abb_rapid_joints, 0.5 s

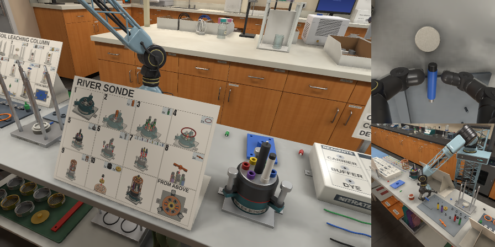R joints -8 67 -40 91 53 49 144, 716 -219 17, -9 3 -100, -94 32 10, 24, tips 0 -25 158, 30 125 157, 0 23 160, -30 124 157. Torso joints 605. Base. Camera 3 -413 480, 86 6 -51, 11 -99 6
MoveAbsJ [-8.4,67.4,-39.9,91.1,53.0,48.8,143.8], vmax, fine, tool0;
g_MoveTo 24.1;
Set_thumb [0.0,-24.9,158.0];
Set_index [30.3,124.5,157.0];
Set_middle [0.0,22.5,160.4];
Set_ring [-30.3,124.0,157.2];
Set_torso [605.3];
Set_base [0.0,0.0,0.0];

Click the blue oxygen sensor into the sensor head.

MoveAbsJ [-0.7,63.0,-34.7,92.2,56.8,52.7,135.7], vmax, fine, tool0;
g_MoveTo 24.6;
Set_thumb [0.0,-25.3,158.1];
Set_index [30.3,124.9,156.7];
Set_middle [0.0,22.6,160.3];
Set_ring [-30.3,123.9,157.2];
